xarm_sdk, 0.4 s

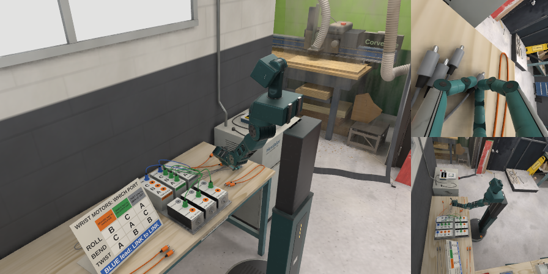R 436 -358 21, -48 -62 -62, -87 28 39, 5, tips 0 -15 150, 4 3 146, -11 7 150. Base. Camera -559 1183 1252, 56 -67 -48, -78 -63 -2
arm.set_servo_cartesian([436.0, -357.9, 21.5, 147.5, -42.9, -84.5])
arm.set_gripper_position(30)
arm.move_thumb(0.0, -14.6, 149.7)
arm.move_index(4.4, 2.5, 145.7)
arm.move_middle(-11.3, 6.5, 149.5)
base.move(0.0, 0.0, 0.0)

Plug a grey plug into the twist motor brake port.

arm.set_servo_cartesian([436.0, -358.0, 20.2, 147.5, -42.8, -84.4])
arm.set_gripper_position(0)
arm.move_thumb(0.0, -0.3, 142.3)
arm.move_index(-5.9, -3.6, 138.1)
arm.move_middle(8.2, -4.5, 135.5)
base.move(-0.1, 0.0, 0.0)
